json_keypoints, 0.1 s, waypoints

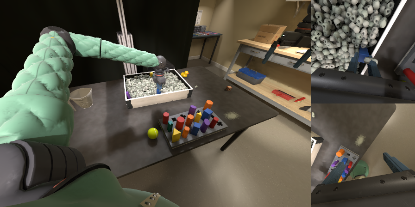R 835 -303 399, 0 0 -100, 0 -100 0, 110. L 769 290 121, 0 0 -100, -65 -76 0, 25. Base. Head 24 42. Camera 140 35 594, 67 30 -68, 41 -91 0
{"right": {"points": [834.9, -303.1, 519.0, 834.6, -238.2, 399.0, 834.6, -368.2, 399.1]}, "left": {"points": [769.1, 289.8, 240.6, 754.2, 272.4, 120.7, 783.5, 306.7, 120.6]}, "base": [0.0, 0.0, 0.000], "head": [0.423, 0.736]}

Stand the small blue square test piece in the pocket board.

{"right": {"points": [834.0, -303.5, 519.3, 833.9, -238.5, 399.2, 833.9, -368.5, 399.3]}, "left": {"points": [769.0, 289.2, 253.0, 757.7, 276.4, 133.0, 780.1, 301.8, 132.9]}, "head": [0.409, 0.726]}
